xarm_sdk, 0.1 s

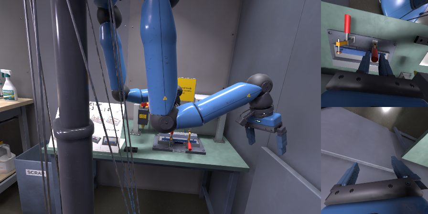R 441 -413 280, 31 -17 -94, 12 98 -14, 94. L 441 109 163, 0 -1 -100, -80 60 0, 27. Base. Camera -191 -634 528, 56 79 -25, 82 -56 8
right.set_servo_cartesian([441.2, -413.5, 279.9, -171.7, 19.0, 175.8])
right.set_gripper_position(850)
left.set_servo_cartesian([441.5, 108.5, 162.6, -179.9, -0.6, -126.8])
left.set_gripper_position(245)
base.move(0.0, 0.0, 0.0)

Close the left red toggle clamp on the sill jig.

right.set_servo_cartesian([441.7, -412.9, 280.0, -171.7, 19.0, 175.8])
left.set_servo_cartesian([441.9, 109.3, 161.5, -179.8, 0.0, -126.7])
left.set_gripper_position(394)
base.move(0.1, 0.1, 0.0)
